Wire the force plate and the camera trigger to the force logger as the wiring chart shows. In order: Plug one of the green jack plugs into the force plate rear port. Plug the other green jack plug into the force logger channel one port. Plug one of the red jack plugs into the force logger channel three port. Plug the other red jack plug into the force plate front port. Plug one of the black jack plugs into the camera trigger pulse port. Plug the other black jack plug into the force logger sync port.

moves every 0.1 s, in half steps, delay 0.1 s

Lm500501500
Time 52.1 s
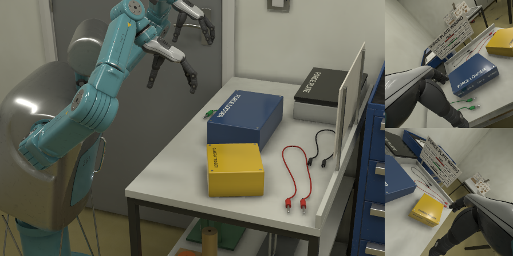C525 R481654646500600500598500478096t515488623i521606624m504606625e437647595 L495657753500600500403500522096t515512623i521394624m504394625e461661807

L502504501t500494501i500506501m500506500
L506512502497502497500t500489501i500511501m500512500
L510522503495506496500t500488501i500512501m500512500
L512532504494508495500t500488500i500512500m500512500
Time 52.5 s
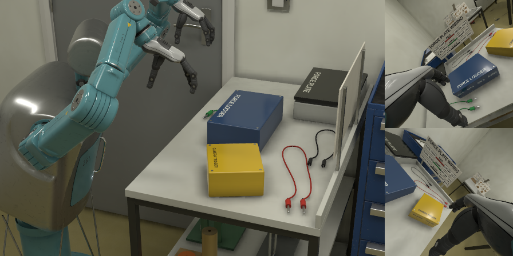C525 R481654646500600500598500478096t515488623i521606624m504606625e437647595 L496659753501600499403501523086t515503624i521404626m504403625e461662808

L515536504494508495500t500488500i500511500m500512500
L516536505494508495500t500488500i500510500m500512500
L516536505494508495500t500488500i500511500m500512500
L516536505492508494500t500489500i500511500m500512500
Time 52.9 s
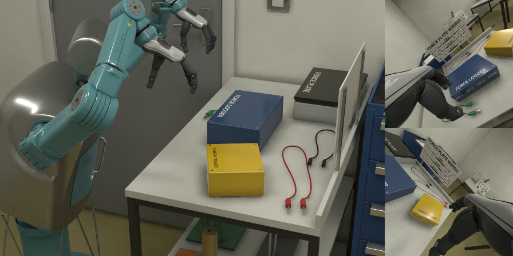C525 R481654646500600500598500478096t515488623i521606624m504606625e437647595 L499666754505600494404506529056t515489625i521418626m504418625e459669812

L516536508492508494500t500490500i500511500m500511500
L516536508492508494500t500492500i500506500m500505500
L515536507492508494500t500497500i500504500m500503500
L515536507492508494500t500501500m500501500
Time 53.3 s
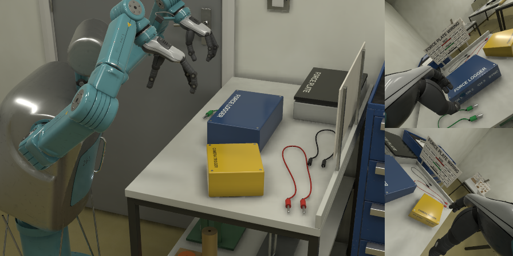C525 R481654646500600500598500478096t515488623i521606624m504606625e437647595 L503674755509599488407513535033t515477625i521430626m504429625e454679818

L516538505494508495500t500496499i500505499m500503499
L516540505494508495500t500498500i500501500m500501500
L516540505492508494500i500499500
L515538507492508494500
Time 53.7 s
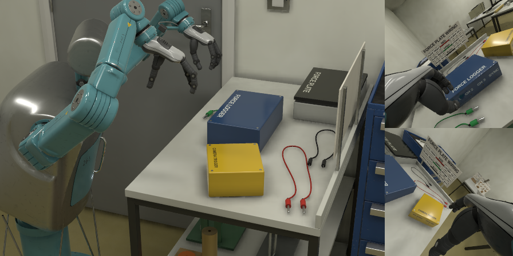C525 R481654646500600500598500478096t515488623i521606624m504606625e437647595 L507681756512598483409517539029t515475624i521432625m504431625e450683821

L516538505492508494500
L516538505492508494500
L516538505494508495500
L516536505494508495500
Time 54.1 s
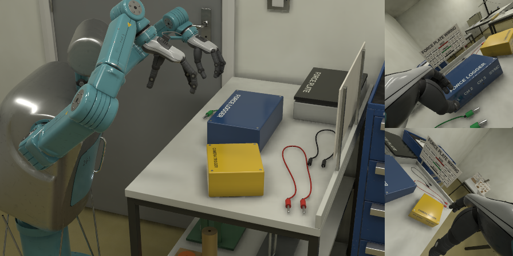C525 R481654646500600500598500478096t515488623i521606624m504606625e437647595 L510689757515596477413523543030t515476625i521431625m504431625e443688824

L517538504492508494500
L516538505492506494500
L513534506494506495500
L512526504495506496500
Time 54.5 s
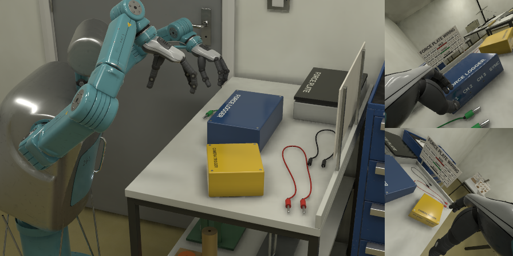C525 R481654646500600500598500478096t515488623i521606624m504606625e437647595 L514697758517594472416529546030t515476625i521431625m504431625e438691826

L507516503
hold
hold
Lt500499500i500501500m500501500
L499508502502500504500t500497500i500502500
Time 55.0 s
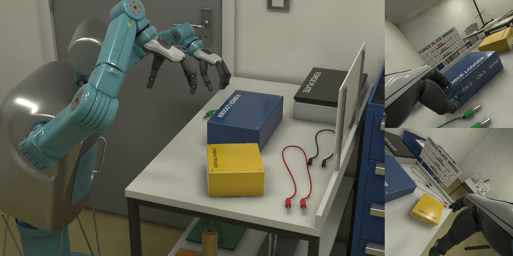C525 R481654646500600500598500478096t515488623i521606624m504606625e437647595 L515700758518594470417531547030t515476625i521431625m504431625e436692826

L496518502504500508500t500492498i500505499m500503499
L495532503507500513500t500499500i500501500m500501500
L492540504510502516500
L492544506510502519500
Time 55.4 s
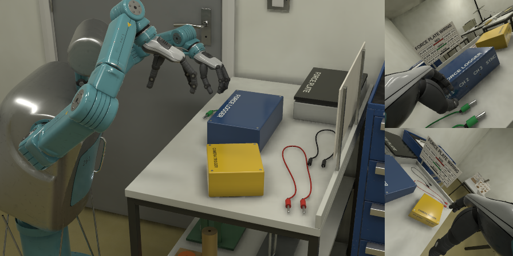C525 R481654646500600500598500478096t515488623i521606624m504606625e437647595 L514705759511596474416523548023t515471624i521434625m504433625e436692826

L492544506510500519500
L494544508510500519500
L494542508510500519500
L495536506509500515500
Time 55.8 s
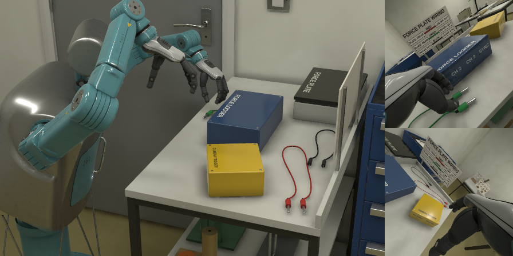C525 R481654646500600500598500478096t515488623i521606624m504606625e437647595 L512714761498598481414508550026t515473624i521433625m504433625e438692826

L496526505507500511500
L499512502
L500504500
hold
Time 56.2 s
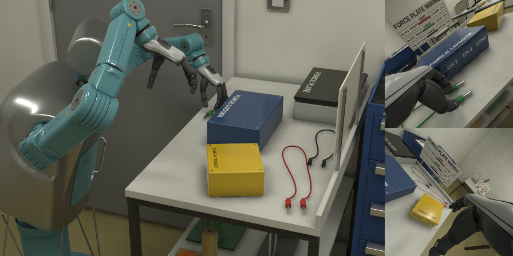C525 R481654646500600500598500478096t515488623i521606624m504606625e437647595 L511719761492598485414501550026t515473624i521433625m504433625e440691825

hold
L497502500501500498500
L496506499503500497500
L493508499504500495500
L493510499504500495500
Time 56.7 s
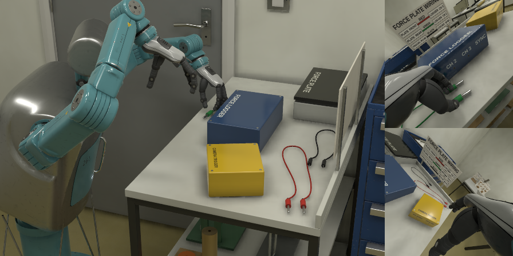C525 R481654646500600500598500478096t515488623i521606624m504606625e437647595 L510719761493599486414501550026t515473624i521433625m504433625e440692825

L496512499504500495500
L496514499504502495500
L497514500
L500514500
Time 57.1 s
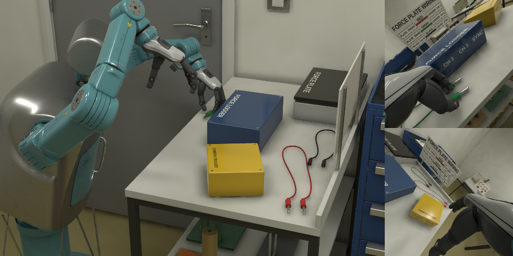C525 R481654646500600500598500478096t515488623i521606624m504606625e437647595 L509722761496599489414503551026t515473624i521433625m504433625e438692826

L500512500
L500508500
L500504500
hold
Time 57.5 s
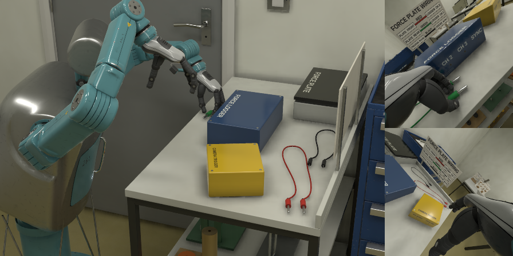C525 R481654646500600500598500478096t515488623i521606624m504606625e437647595 L509724761497599488414503551025t515473624i521433625m504433625e437692826

hold
Lt500495500i500505500m500504500
hold
Lt500495500i500506500m500504500
Lt500495500i500506500m500504501
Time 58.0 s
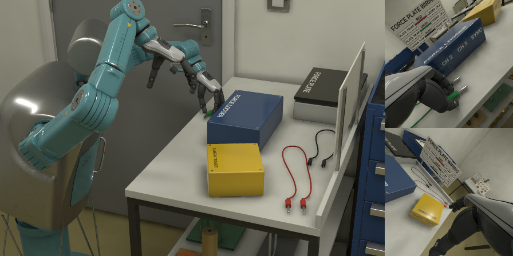C525 R481654646500600500598500478096t515488623i521606624m504606625e437647595 L509724761497599488414503551019t515470624i521436626m504437625e437692826

Lt500496500i500506500m500504501
Lt500495500i500506500m500504500
Lt500494498i500504498m500501499
Lt501483494i499510495m500504497
